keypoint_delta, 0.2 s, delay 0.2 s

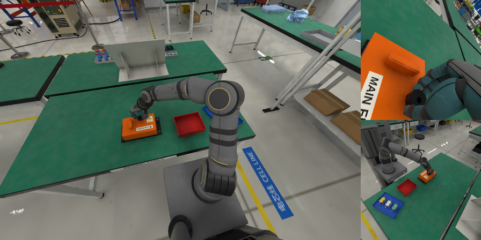R -229 544 403, 2 100 1, -97 1 22, 23, tips 13 21 104, 18 56 105, 3 58 106. Base. Head -14 54. Camera 623, 0 81 58, 100 0 0

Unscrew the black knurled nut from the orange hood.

R505499503473500528517499469t500526490i499482494m501490497 B500500500 E500500
